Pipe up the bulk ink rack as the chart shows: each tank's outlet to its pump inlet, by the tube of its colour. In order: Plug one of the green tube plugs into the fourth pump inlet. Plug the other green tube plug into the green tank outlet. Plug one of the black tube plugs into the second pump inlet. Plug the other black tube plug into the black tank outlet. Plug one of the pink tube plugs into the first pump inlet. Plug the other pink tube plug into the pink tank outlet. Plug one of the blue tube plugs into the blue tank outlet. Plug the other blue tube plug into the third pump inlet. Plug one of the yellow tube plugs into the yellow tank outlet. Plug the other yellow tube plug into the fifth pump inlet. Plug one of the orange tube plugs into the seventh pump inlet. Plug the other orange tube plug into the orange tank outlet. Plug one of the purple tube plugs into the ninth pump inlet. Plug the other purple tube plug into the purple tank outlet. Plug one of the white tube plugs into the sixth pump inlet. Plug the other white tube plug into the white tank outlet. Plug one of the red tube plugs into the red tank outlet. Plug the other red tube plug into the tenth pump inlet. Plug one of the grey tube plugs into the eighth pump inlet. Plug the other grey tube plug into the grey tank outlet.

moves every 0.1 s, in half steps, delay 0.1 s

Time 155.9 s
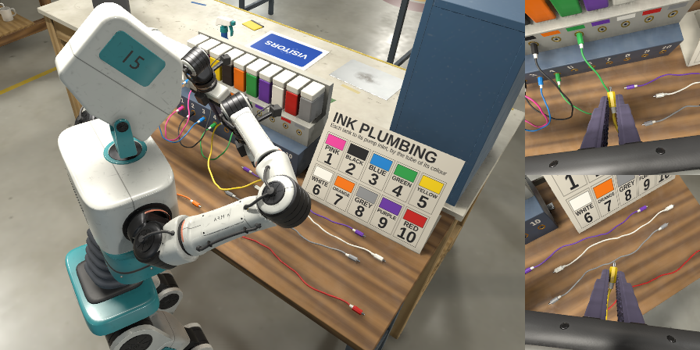C543 R515714475537593510525500403013e517656398 L477714539524593528576500435013e406661570

R500500500500498500500
hold
hold
B500500501
B500500507
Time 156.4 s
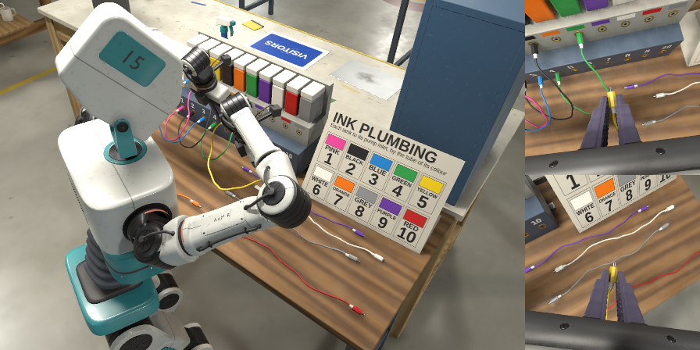C543 R515714475536593510526500403013e517656398 L477714539524593528576500435013e406661570

B500500519
L499500502 B500500532
B500500544
R499498502 L497500501 B500500554
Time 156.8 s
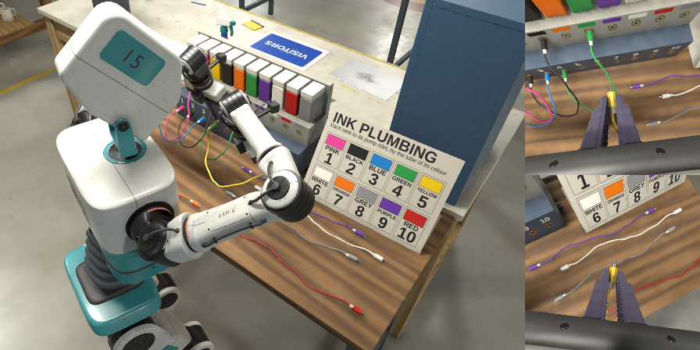C543 R513714481536593512531500405013e520656404 L472714543522593530580500440013e399661570

R499500502 L497500501 B500500563
R499500502 B500500569
R499500502 B500500572
B500500573
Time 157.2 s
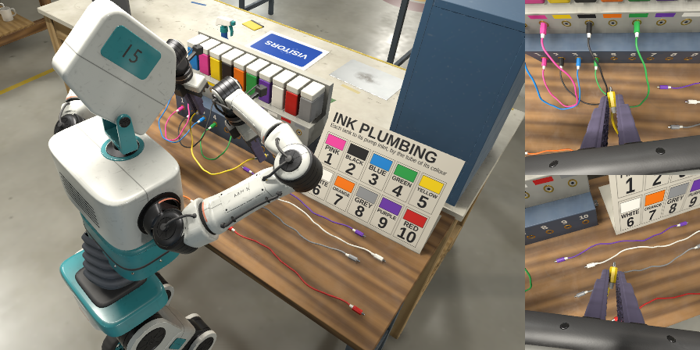C543 R505714500533593518548500412013e526656426 L452714553517593533590500456013e376661566

B500500571
B500500567
B500500560
B500500551
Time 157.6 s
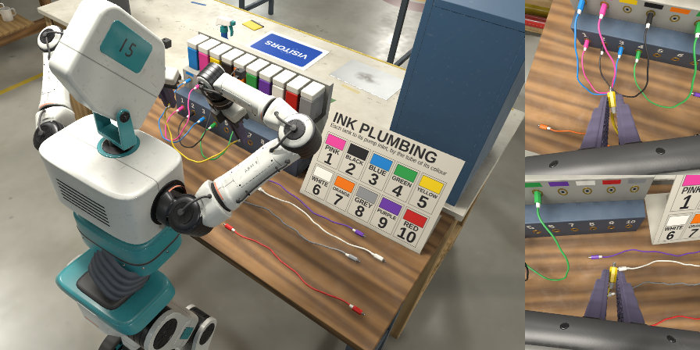C543 R491714520528593525566500425013e527656452 L428714560509593536597500476013e350661555

B500500541
B500500529
R502500499 B500500516
R503500498 L504500500
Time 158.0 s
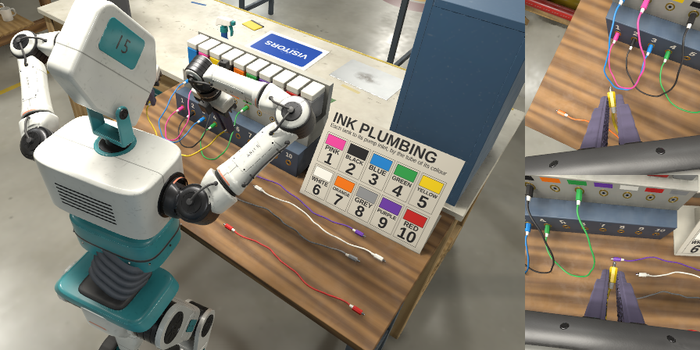C543 R480714530525593528576500434013e526656468 L413714561504593537599500489013e336661547

hold
hold
hold
hold
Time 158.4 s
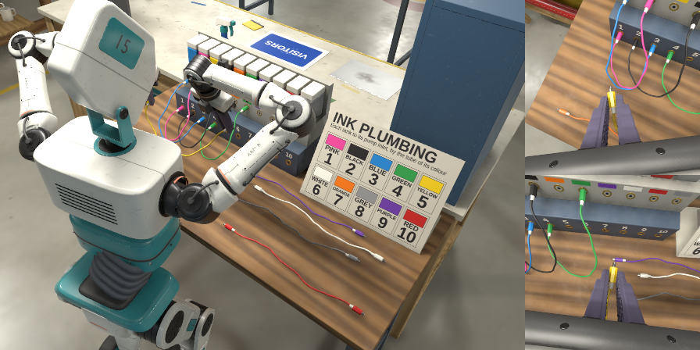C543 R480714530524593529576500435013e526656468 L413714561504593537600500490013e336661546

R497500506 L498500505
R490500515500498500500 L497500511
R481502529 L492502518500502500500
R477504540500496500500 L486504528500506500500
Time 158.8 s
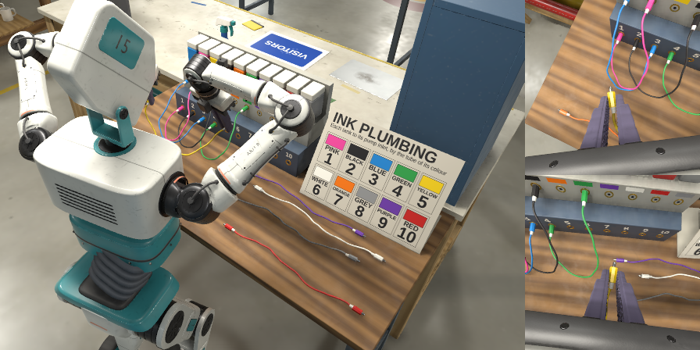C543 R479714531524593529576500436013e525656470 L412714562504593537600500490013e336662546

R474512553 L482508537500512500500
R477518561500496500500 L479510541500516500500
R480524563 L479510541500518500500
R487530564503496501500 L481508540502520499500
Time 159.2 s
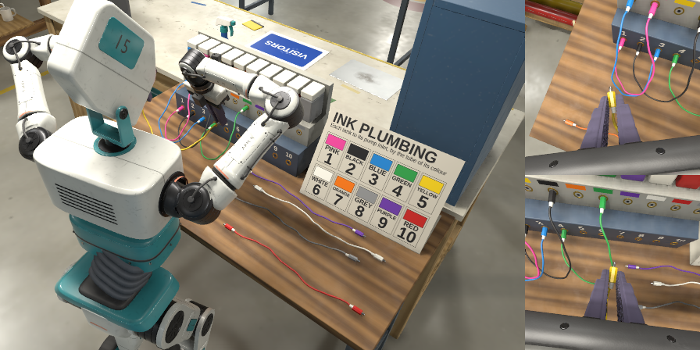C543 R474717542523593528578499437013e518657479 L408715570507593536598500482013e330666546

R492536559 L485508536502520499500
R496542555 L488506532501520502500
R498548549502498499500 L490506528501518502500
R498554547e485524527 L494506526500516500500
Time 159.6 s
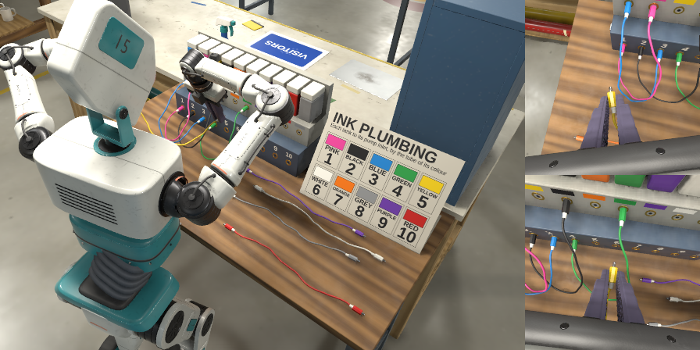C543 R472725556523593529579500439013e514662487 L405717578512593535594500467013e324672546

R502558540 L494504522500516500500
R503560535 L495504516502512499500
R503562530 L499504510502508499500
R499564528 L500502504500508500500
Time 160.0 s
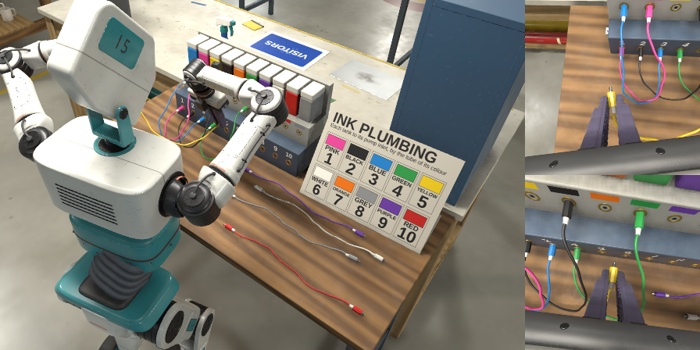C543 R472737565523593530579500439013e511668493 L403718583516593534590500456013e321674545

R495558521 L500500504
R495548516 L499500503500502500500
R492536514
R491524512
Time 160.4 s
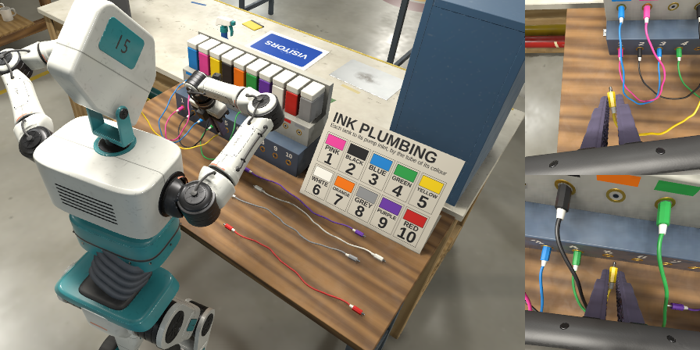C543 R471750570523593530580500439013e508675498 L403719584518593533588500453013e321675545

R491514509 L499500498
R495506507
R497502504
hold
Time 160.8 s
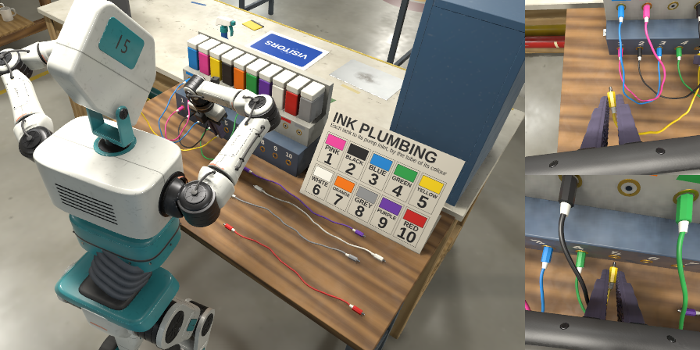C543 R469754572523593530579500439013e506677500 L403719584518593533588500453013e320675545

hold
hold
R502498504
R507498508
R507498508
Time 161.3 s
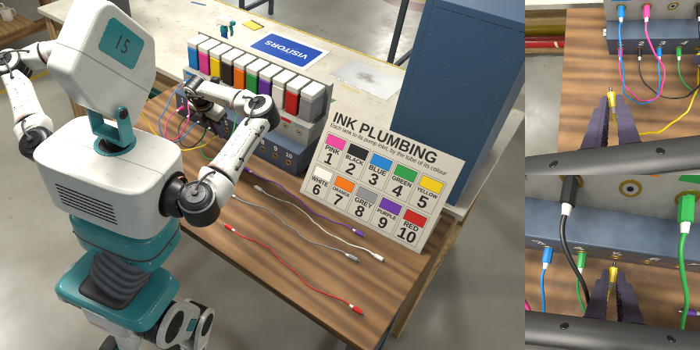C543 R470754573523593530579500439013e506678500 L403719584518593533588500453013e320675545

R507500508
R507500508
R507500508
R508500510
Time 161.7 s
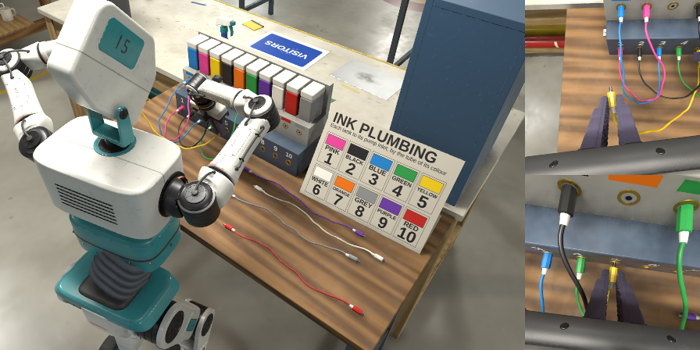C543 R471754574523593530580500439013e506678500 L403719584518593533588500453013e320675545

R509500511
R509500513
R511500512
R513500516
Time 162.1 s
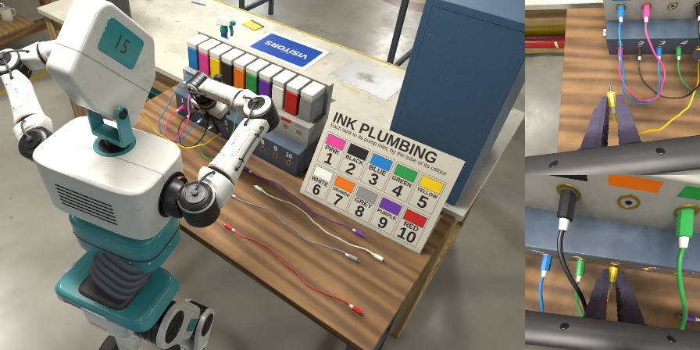C543 R471754575522593529580500439013e506679500 L403718583518593533588500453013e320675545

R514500517
hold
hold
R506500506
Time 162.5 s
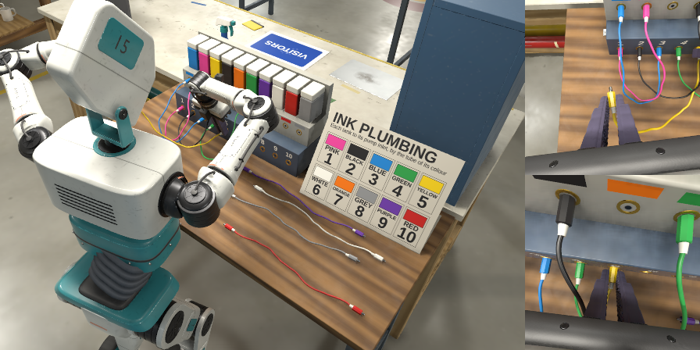C543 R472754576522593529580500440013e506679500 L403718583518593533588500453013e320675545

R502500499502500499515
R502500499502500499513
hold
hold
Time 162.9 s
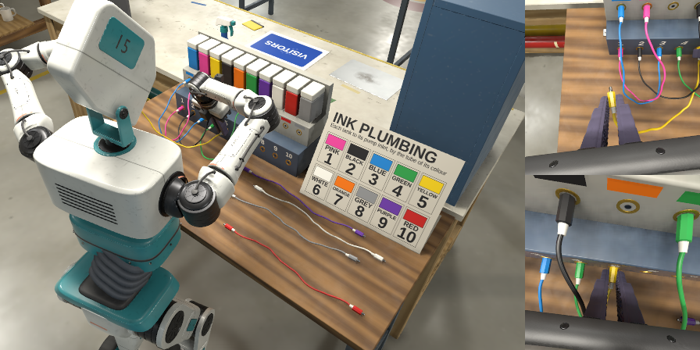C543 R472754576522593530580500440013e506679500 L403719584518593533588500453013e320675545

hold
hold
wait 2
R496490497
R492478493
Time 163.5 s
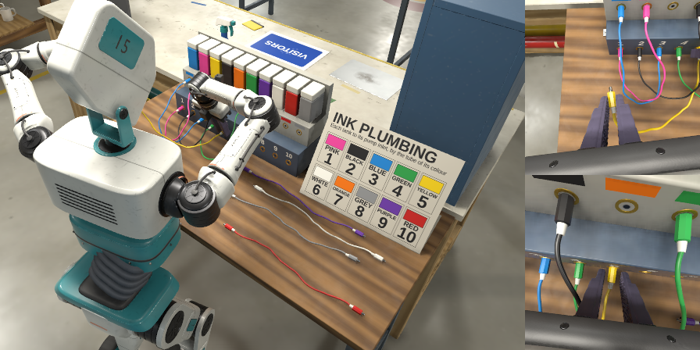C543 R472754576523593530580500439026e506679500 L403719584518593533588500453013e320675545

R488460486
R487446480 L502498499
R485430472500502500500 L503498501
R485422465500506500500e498452480 L505500502
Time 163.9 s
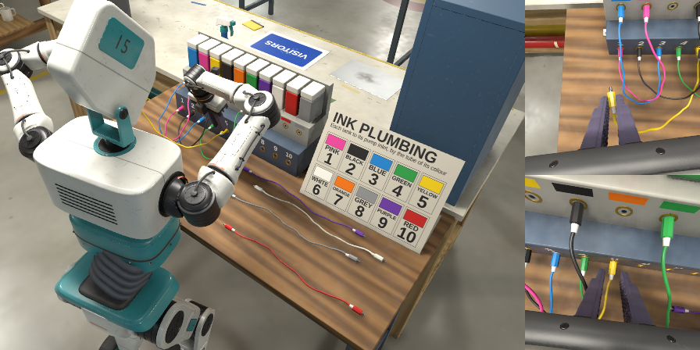C543 R470744572523593530580500439026e506674499 L403718584518593533588500453013e320675545

R487424459498510501500 L509500500500502500500
R488434454498516501500 L513500499
R490446441500522500500 L519498501500502500500
R491456434500528500500 L523498501500504500500
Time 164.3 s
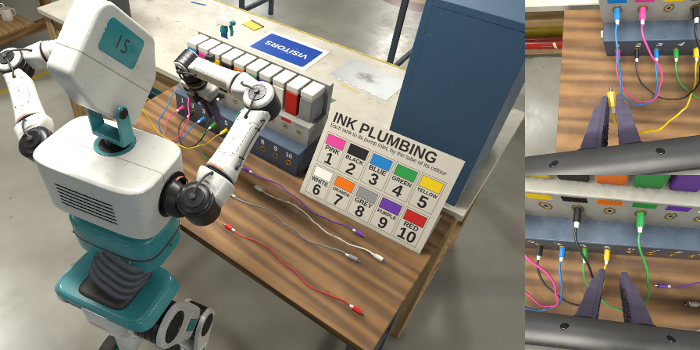C543 R467728562525593528573501432026e506664494 L406718584518593533588500452013e322675546

R494468430497532499500 L526500502500504500500
R495478432497532499500 L529502502500504500500e522488506
R497486437498532501500 L530502501
R500494438500534500500e498478485 L530502501500502500500
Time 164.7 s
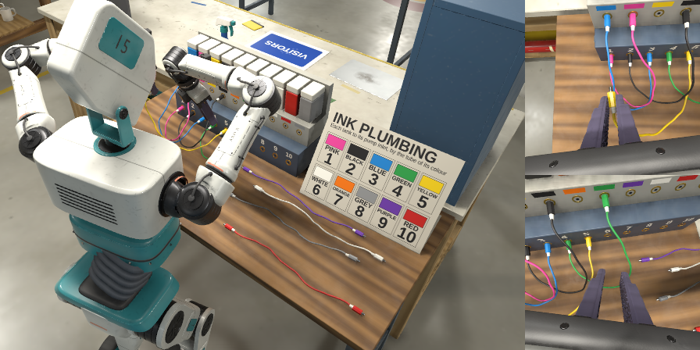C543 R465721547531593521555500417026e505657490 L412718584519593532586500449013e327673548

R499500441500534500500 L530504501500504500500
R499504444497532499500 L530504501
R498508446498532501500 L531502503501504497500
R496510447498534501500 L531502503
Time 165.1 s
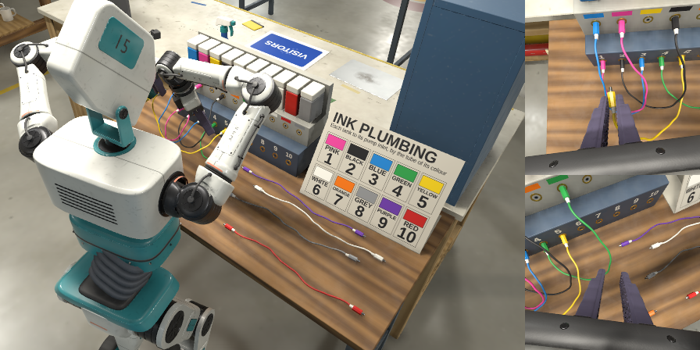C543 R465721534536593513533500405026e505653487 L419719584519593532585500447013e333672550

R496512447498534501500 L530504504500504500500
R494516448500532500500 L532504505
R493518449500532500500e493490495 L535506506500502500500
R492520452498532501500 L535506506502504499500
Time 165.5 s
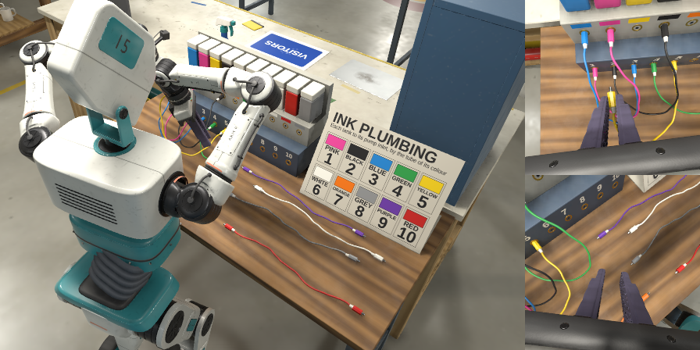C543 R464724523537593504507501400026e505652486 L426720585520593531584500445013e338671552

R492524452498532501500 L533506507
R492526452498534501500 L534508508500504500500
R491528455500534500500 L537508509
R490530457500532500500 L537508509500502500500
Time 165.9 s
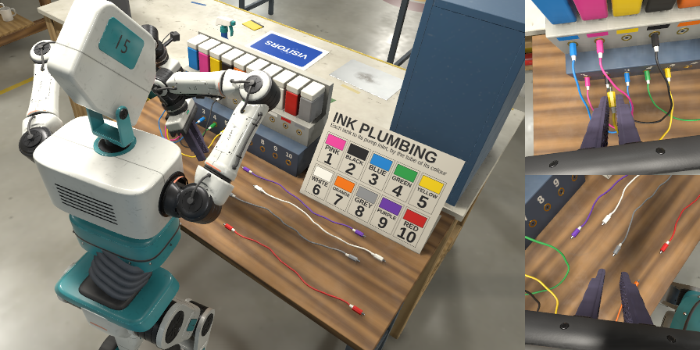C543 R462729512537593494482500402026e504651485 L434722587521593530582500443013e345671553

R488534458498532501500 L538510511502504499500
R488540458498532501500e494502506 L542510513
R485546460500532500500 L543514520500502500500
R482550464500532500503 L543516524500502500500
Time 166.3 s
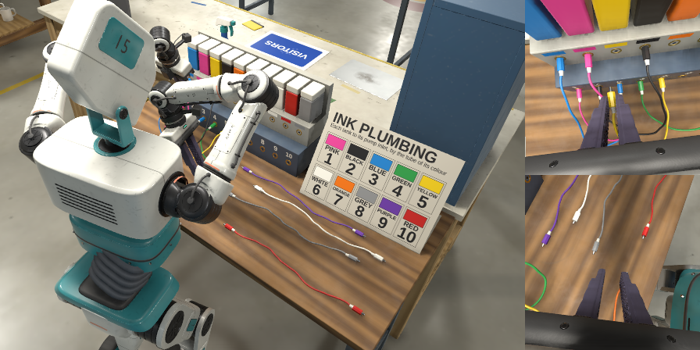C543 R460738503534593484458500409026e503651487 L443724590522593530581500441013e354672555

R482554471499528503500 L542516527
R485554476499522503500 L540514526501502497500
R490548485500514500500 L531510524
R493538492500508500503 L523506521
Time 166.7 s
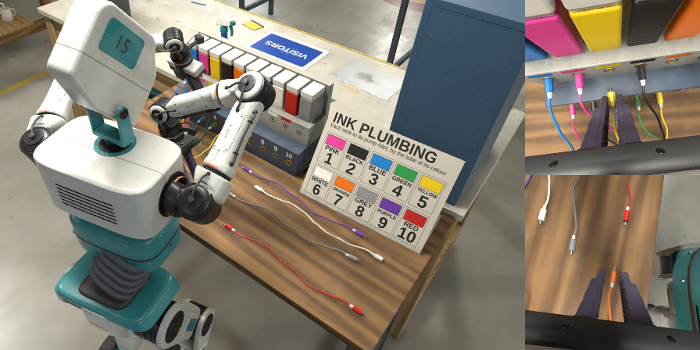C543 R456750496530593478441500419029e501655491 L452727596522593529580500440013e364675555

R495526496501504502495 L516506516
R500516500 L510504510
R498506501
L499500503
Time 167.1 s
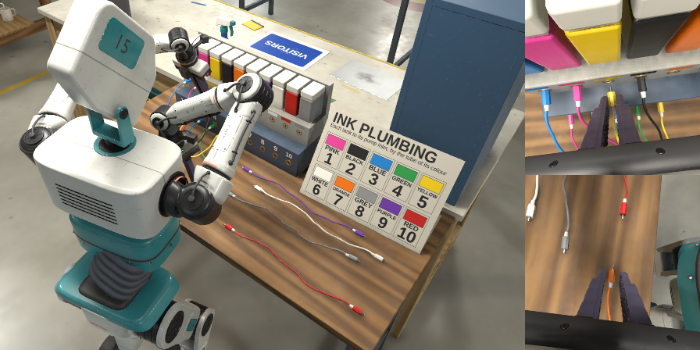C543 R456755496530593477439500421024e500657493 L455729599523593530580500440013e368676555

hold
hold
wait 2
L501498502
L504500507
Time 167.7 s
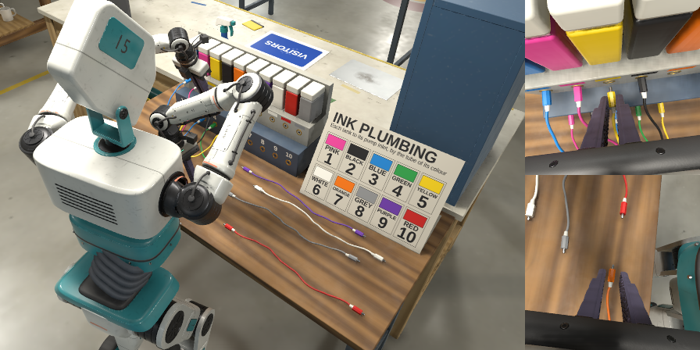C543 R455755496529593477439500421024e500657493 L455729599523593530580500440013e368676555

L507500508
L507500508
L507500508
L507500508
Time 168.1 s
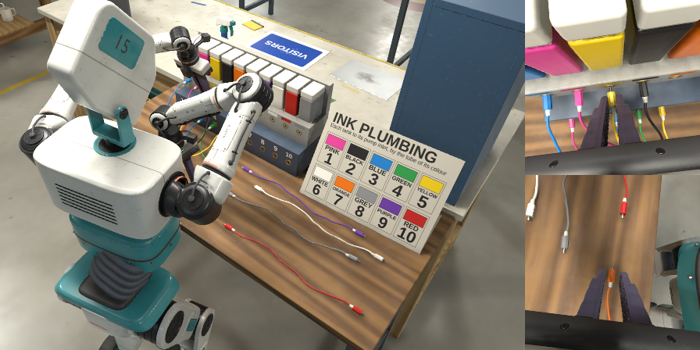C543 R455755496529593477439500421024e500657493 L456728601523593530580500440013e370676555

L507500508
L508500510
L509502511
L509502511502500499500
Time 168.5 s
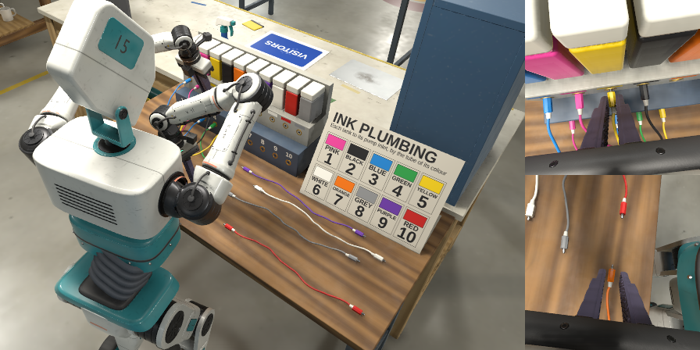C543 R455755496530593477439500421024e500657493 L457728602522593529580500440013e372676555

L511502512
L513502516
L513502516
hold
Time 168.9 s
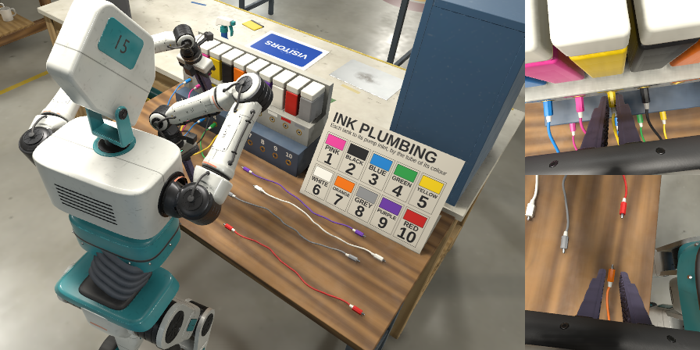C543 R455755496530593477439500421024e500657493 L457729603521594528580500440013e374677555

hold
L509500511
L505500504
L499500498503500496515
L498500496502502499513
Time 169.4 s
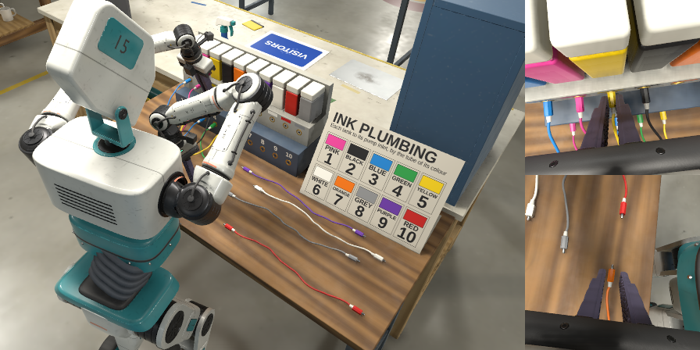C543 R455755496530593477439500421024e500657493 L457729603521593529580500440012e374677555

hold
hold
hold
hold
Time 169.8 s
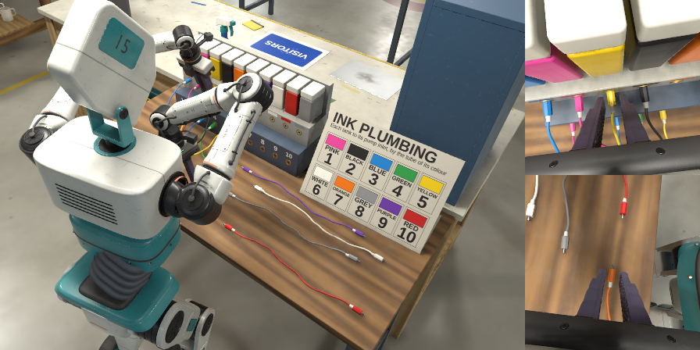C543 R455755496529593477439500421024e500657493 L457729602522593529580500439025e373677555

hold
hold
L496492497
L493482495500498500500
L482468487500494500500
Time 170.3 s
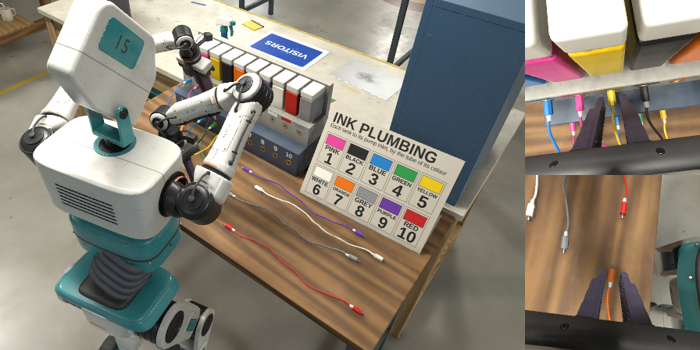C543 R455755496529593477439500421024e500657493 L457728602522593529580500439025e373676555

L466458480500490500500
R500500500 L447454474500484500500e449466494
L433458473500478500500
L425468473500472500500
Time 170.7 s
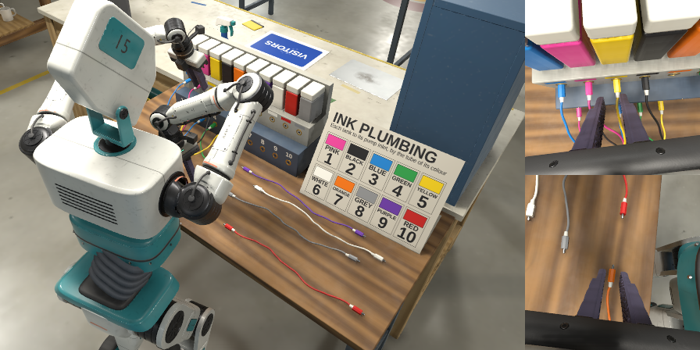C543 R455755496529593477439500421024e500657493 L449719598520593531584500446025e365671554

L424480471498470501500
L424488471498468501500
L426494470498468501500
L427500472498468501500
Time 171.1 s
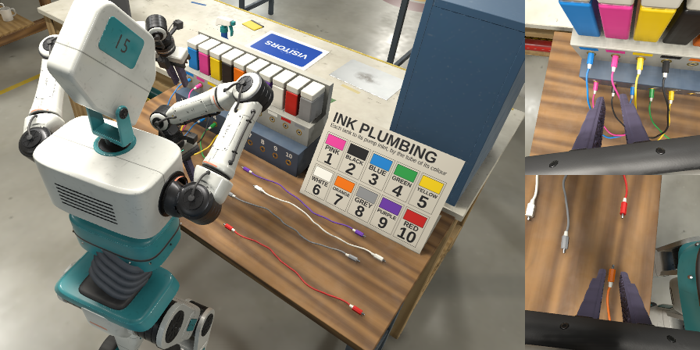C543 R455755496529593477439500421024e500657493 L433714592513593536594500466025e352666552

L431506474498468501500
L434508475498468501500
L433510473498468501500
L435512474498468501500e463496486
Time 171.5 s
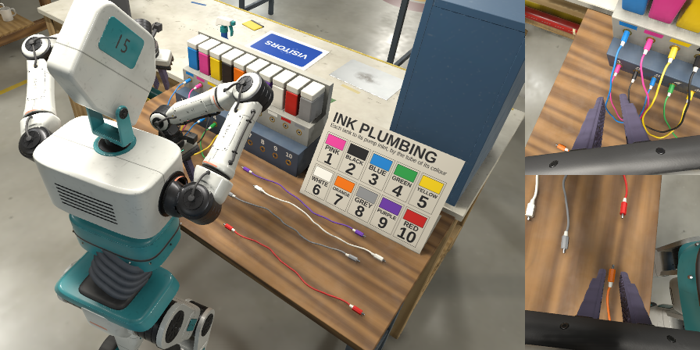C543 R455755496529593477439500421024e500657493 L417715586504593538599500490025e341666550

L438516475498468501500
L439518477498468501500
L442520477498468501500
L442522477499468503500
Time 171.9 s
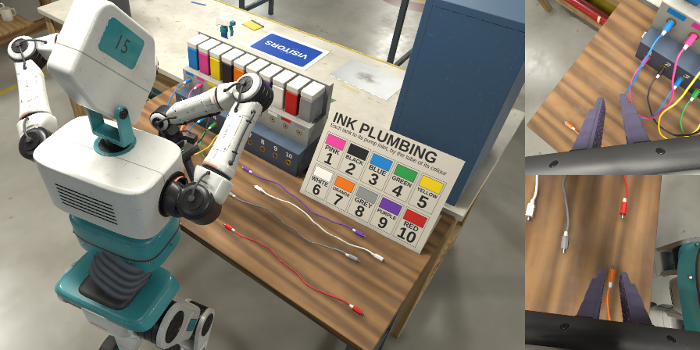C543 R455755496529593477439500421024e500657493 L403718580495593537599499515025e332666547

L442524477499468503500
L444528476500468500500
L447530474500470500500
L448534476498470501500
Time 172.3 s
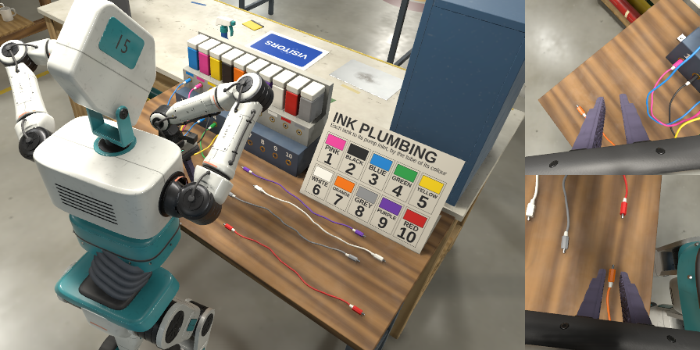C543 R455755496529593477439500421024e500657493 L390724575486593535592500539025e325669545

L449538478498468501500
L451544477500468500500e475514491
L454548475500468500500
L457554476498468501500
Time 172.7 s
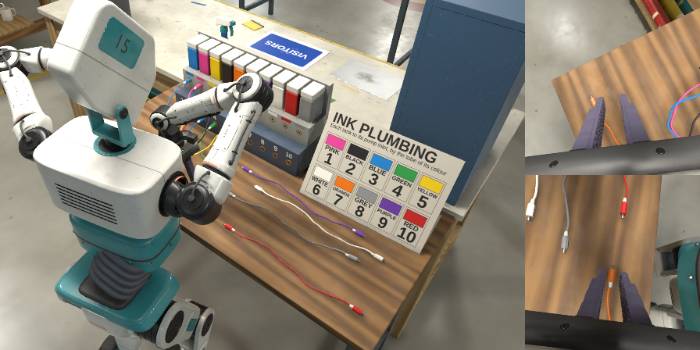C543 R455755496529593477439500421024e500657493 L379732570478593530580500560025e319673543

L458560478498470501503
L467562482500476500500
L479558487500484500500
L488546491500490500500
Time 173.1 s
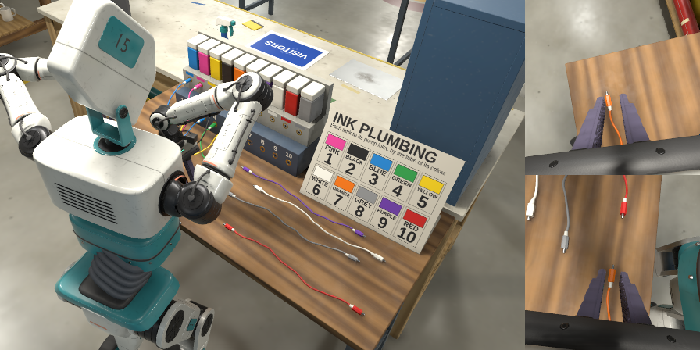C543 R455755496529593477439500421024e500657493 L370745565472593525565500576025e315679542

L494536494500494500496
L497526495
L499516498
L500506500499500498506
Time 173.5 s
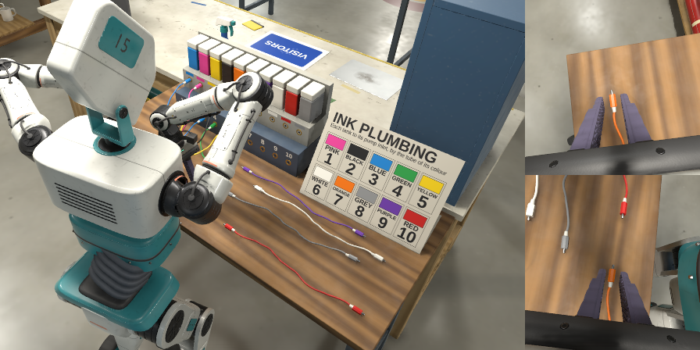C543 R455755496529593477439500421024e500657493 L368754563470593523561500579028e314682543

hold
L500500500500500500500
hold
hold
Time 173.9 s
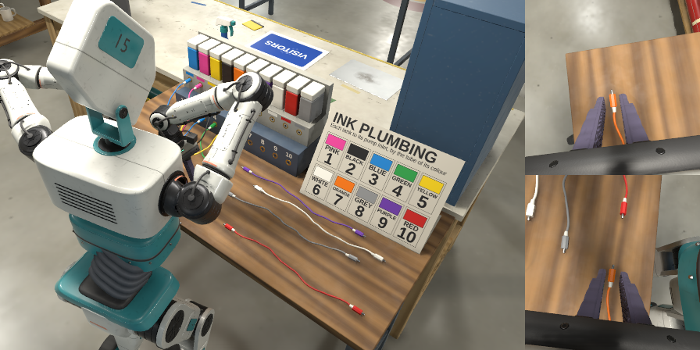C543 R455755496529593477439500421024e500657493 L368754563471593523561500579024e314683543

hold
R500506500 L500504500
R500514500 L500512500
R500524500 L500526500
R500532500 L500534500e505504504
